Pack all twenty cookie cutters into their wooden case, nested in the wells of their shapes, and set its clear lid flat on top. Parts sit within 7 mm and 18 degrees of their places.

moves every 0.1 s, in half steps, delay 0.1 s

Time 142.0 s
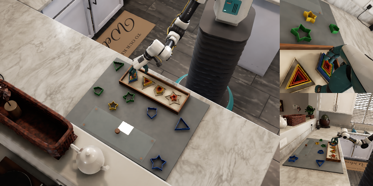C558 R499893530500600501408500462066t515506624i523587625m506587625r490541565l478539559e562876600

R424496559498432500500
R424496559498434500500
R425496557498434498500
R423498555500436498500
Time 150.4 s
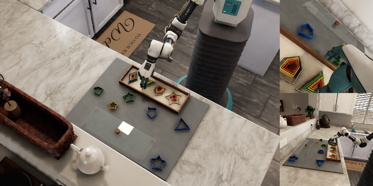C558 R514889509499600500450499413078t515500625i524593626m507593626r490540566l479539559e556875597

B537490542
B530492535
B520495524
hold
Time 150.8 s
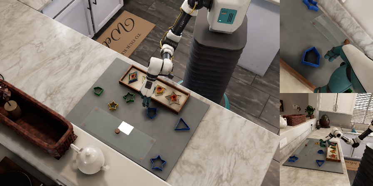C558 R516891480500600501461501408078t515500625i524593626m507593626r490540566l479539559e549875574

hold
hold
hold
hold
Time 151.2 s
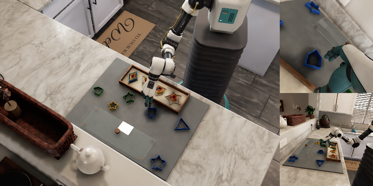C558 R518889481499600500461500408078t515500625i524593626m507593626r490540566l479539559e549876572

hold
hold
hold
hold
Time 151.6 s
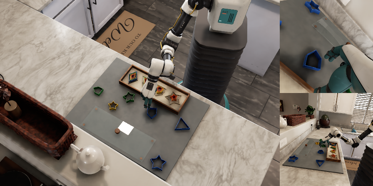C558 R517890480500600500461500408078t515500625i524593626m507593626r490540566l479539559e549875571

hold
R504496501500498500500
R511498494500492500500
R520498485500482500500
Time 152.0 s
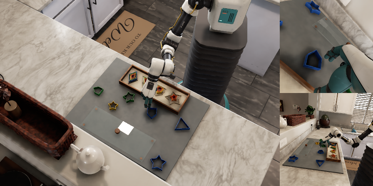C558 R518890480500600500462500407078t515500625i524593626m507593626r490540566l479539559e549875571

R536500475500468500500
R550500465500456500500
R563500455500444500500
R570500450498436500500
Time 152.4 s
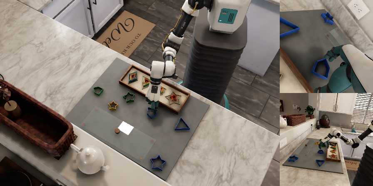C558 R525891474500600501487501401078t515500625i524593626m507593626r490540566l479539559e551875567

R575502447498432500500
R573502448500434500500
R573500448500434500500
R573500448500432500500
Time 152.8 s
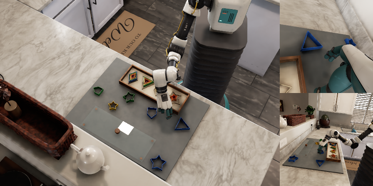C558 R540892463500600500534500406078t515500625i524593626m507593626r490540566l479539559e557872555

R573502448500432500500
R573500448498434500500
R568502454498440500500
R556506462500448500500
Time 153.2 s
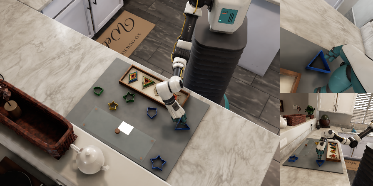C558 R553893453500600500570500429078t515500625i524593626m507593626r490540566l479539559e563862539

R543518472500460500500
R529528482498474500500
R515522492498488500500
hold
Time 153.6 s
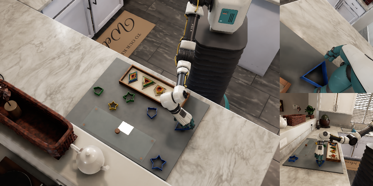C558 R563898446500600500588500453078t515500625i524593626m507593626r490540566l479539559e567852529

hold
hold
hold
R504510503t500504500i500497500m500496500
R504520503
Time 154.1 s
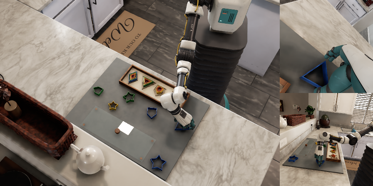C558 R563898446500600500589500454078t515500625i524593626m507593626r490540566l479539559e567851528

R504520503t500501500i500501500m500500499
R502510502t500505500i500498500m500498499r500500499
Rt500501500i500499500m500499500r500501500
Rt500503500i500499500m500497500
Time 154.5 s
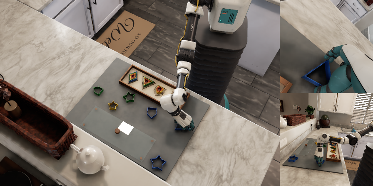C558 R563902446500600500589500454074t515503625i524592626m507591625r490540566l479539559e568852528

Rt500499500i500499500m500500501r500500501
Rm500501500
Rm500501500
R502498502t500504500i500497500m500495500
Rt500503500i500497500m500495500
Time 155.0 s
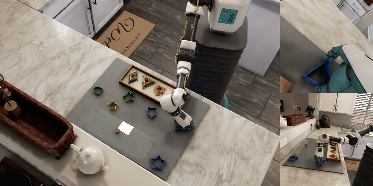C558 R563902446500600500589500454070t515505625i524589626m507589625r490540567l479539559e568852528

Rt500504500i500497500m500495500
Rt500499500i500496500m500499500
Rt500503500i500499500m500498500r500500499
Rt500508500i500498500m500497499r500500497l500501498
R504482501t501513500i499497500m500495499l501500497
R504460503t501511500r500500497l501501497
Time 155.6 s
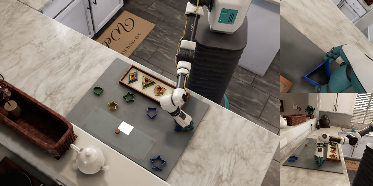C558 R563902446500600500589500454063t515507625i524586626m506585625r490540566l478539559e567852528

R499444508500498502500t500511499i499494500m500494499r500500497l501501498
R491446519i499493500m500493499r500500497l501501498
R481462534502494500500r500500497l500500498
R470482552500492498500r500500497l500500498
